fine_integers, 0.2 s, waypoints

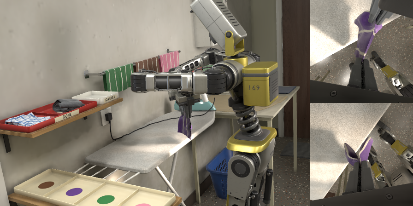R 363 -68 1015, -19 11 -98, -67 -74 5, 3. L 297 0 1023, 15 -19 -97, -65 -76 5, 3. Base. Camera -519 1482 1513, 55 -80 -24, -84 -54 -10
36279,-6759,101524,-28805,11236,3398,326,29712,22,102283,28105,-10347,3081,290,0,0,0

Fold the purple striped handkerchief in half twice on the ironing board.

35620,-7383,101424,-28897,11294,3478,539,29052,-592,101781,27936,-10252,3046,11,17,0,0
